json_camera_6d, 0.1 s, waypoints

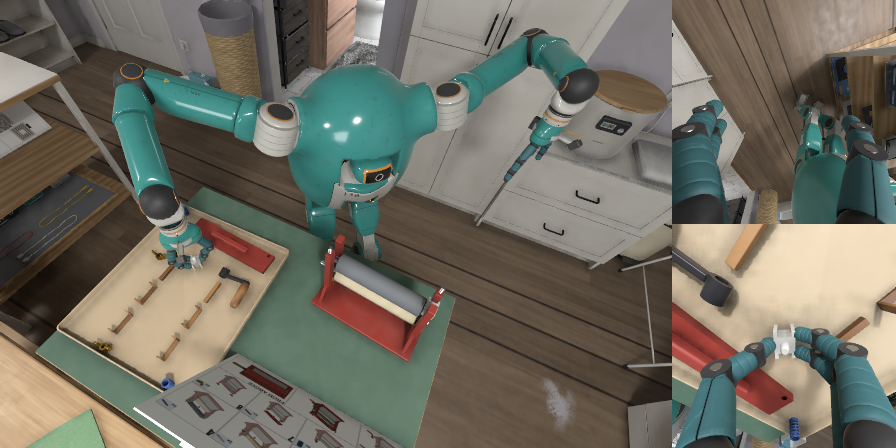R -372 92 840, -5 58 81, -93 27 -25, 18, tips 0 -17 144, 12 18 146, -12 18 146. L 525 -167 893, -5 58 81, -76 51 -41, 126, tips 0 75 145, 12 -74 147, -12 -74 147. Base. Camera 782, 5 -58 -81
{"right": {"position": [-0.372, 0.092, 0.840], "rotation": [0.366, 0.765, -0.529, -0.929, 0.270, -0.252], "gripper": 0.018, "thumb": [0.000, -0.017, 0.144], "index": [0.012, 0.018, 0.146], "middle": [-0.012, 0.018, 0.146]}, "left": {"position": [0.525, -0.167, 0.893], "rotation": [0.650, 0.635, -0.418, -0.758, 0.505, -0.412], "gripper": 0.126, "thumb": [0.000, 0.075, 0.145], "index": [0.012, -0.074, 0.147], "middle": [-0.012, -0.074, 0.147]}, "base": [0.000, 0.000, 0.000]}

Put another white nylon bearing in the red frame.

{"right": {"position": [-0.372, 0.092, 0.840], "rotation": [0.376, 0.762, -0.526, -0.925, 0.280, -0.256], "gripper": 0.003, "thumb": [0.000, -0.004, 0.139], "index": [0.012, 0.007, 0.143], "middle": [-0.012, 0.007, 0.143]}, "left": {"position": [0.525, -0.167, 0.893], "rotation": [0.648, 0.637, -0.418, -0.760, 0.505, -0.409], "gripper": 0.126, "thumb": [0.000, 0.075, 0.145], "index": [0.012, -0.074, 0.147], "middle": [-0.012, -0.074, 0.147]}, "base": [0.000, 0.000, 0.000]}
